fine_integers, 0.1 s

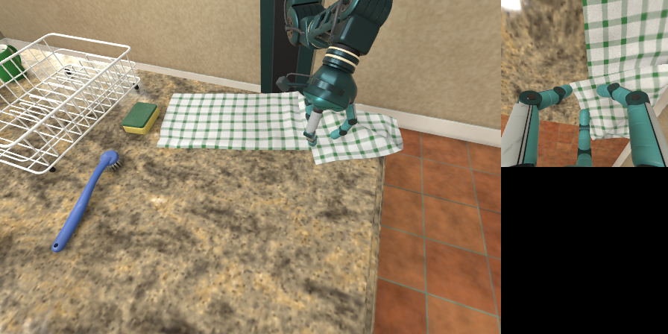R 540 235 75, 0 0 -100, -95 31 0, 46, tips 0 -31 153, 27 16 152, -27 16 152. Camera 988 247 498, -57 -24 -79, -34 94 -4
54023,23472,7477,-18435,25432,-48,4557,0,-3100,15254,2698,1558,15204,-2693,1555,15220

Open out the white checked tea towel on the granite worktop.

53741,23797,6867,-17595,26023,-49,4606,0,-3127,15326,2753,1532,15213,-2800,1574,15267
